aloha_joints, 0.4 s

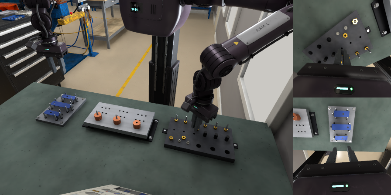R joints 119 62 -129 120 -72 5 124, 403 -282 183, 0 0 -100, 34 -94 0, 34. L joints 87 80 -117 122 -64 -16 103, 322 329 67, 0 0 -100, -43 -90 0, 5. Torso joints 837. Base. Camera 824 395 571, -69 -38 -61, -49 87 0
[1.514, 1.391, -2.041, 2.128, -1.115, -0.281, 1.800, 0.04, 2.080, 1.080, -2.252, 2.090, -1.262, 0.091, 2.168, 0.31, 0.837, 0.000, 0.000, 0.000]

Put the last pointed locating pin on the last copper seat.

[1.574, 1.395, -1.978, 2.197, -1.235, -0.233, 1.794, 0.00, 2.079, 1.079, -2.252, 2.088, -1.262, 0.092, 2.167, 0.31, 0.837, 0.000, 0.000, 0.000]
